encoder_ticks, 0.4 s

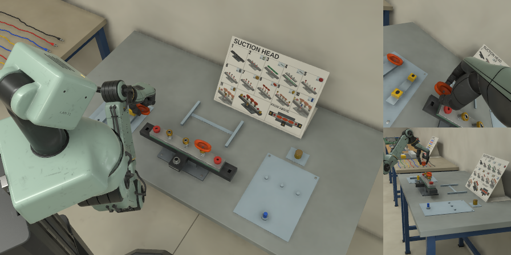R joints -70 15 120 -23 -103 28, 316 465 186, 0 1 -100, 86 51 0, 14, tips 19 32 149, 21 77 150, 8 54 76, -13 51 67. Torso joints 730. Base. Camera 104 -464 1326, 24 54 -81, 89 -45 -4
1252,2215,3418,1787,872,2363,14,19,32,149,21,77,150,8,54,76,-13,51,67,730,0,0,2048

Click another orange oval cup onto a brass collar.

1384,2153,3534,1854,848,2255,0,22,59,141,24,52,141,8,54,76,-13,51,67,730,0,0,2048
